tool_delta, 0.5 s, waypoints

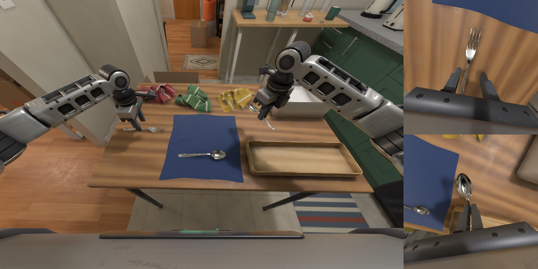R 229 371 354, 0 100 0, 88 0 48, 6. L -257 434 367, 0 100 0, -2 0 -100, 44. Base. Head 0 54. Camera 1338, 0 81 58, 100 0 0

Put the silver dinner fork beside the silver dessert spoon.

R500500500500500500499 L489494522500500500497
